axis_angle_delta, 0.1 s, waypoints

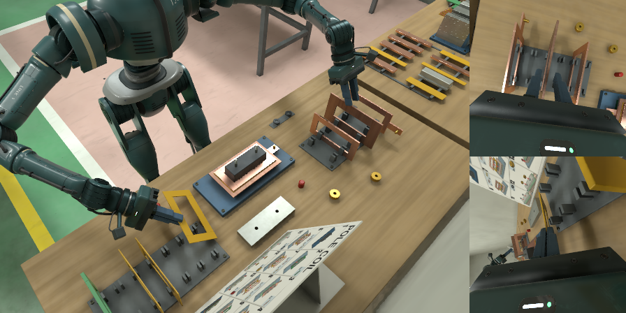R 517 -260 62, 64 62 -46, -11 -52 -85, 1. L 574 379 139, 50 0 -87, -1 -100 -1, 25. Base. Camera 941 -453 868, -46 43 -78, 67 75 1

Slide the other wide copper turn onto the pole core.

right position: 0.0 -1.5 4.9; rotation: -0.94 0.05 0.34 0.5; gripper: 0.0
left position: -0.1 0.0 0.0
base: 0.0 0.0 0.0
